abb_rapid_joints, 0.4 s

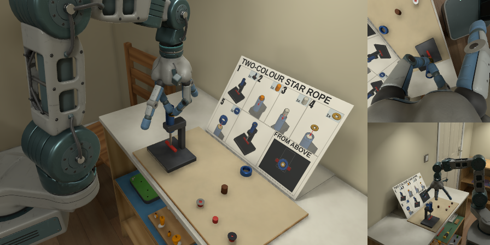R joints 40 -59 2 108 1 70 -94, 497 -1 1005, 0 0 -100, -39 92 0, 2, tips 0 -10 157, 113 0 147, 0 11 158, -107 0 151. Torso joints 559. Camera 152 -636 1440, 43 71 -55, 86 -51 0
MoveAbsJ [39.9,-59.0,2.3,107.9,0.6,69.8,-94.2], vmax, fine, tool0;
g_MoveTo 2.2;
Set_thumb [0.0,-10.4,157.0];
Set_index [113.4,0.0,146.7];
Set_middle [0.0,10.9,157.6];
Set_ring [-107.4,0.0,151.0];
Set_torso [559.2];

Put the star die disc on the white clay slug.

MoveAbsJ [33.8,-58.0,6.2,101.5,-0.4,72.6,-93.9], vmax, fine, tool0;
g_MoveTo 0.5;
Set_thumb [0.0,-6.3,154.9];
Set_index [106.3,0.0,151.1];
Set_middle [0.0,3.8,153.9];
Set_ring [-107.5,0.0,150.4];
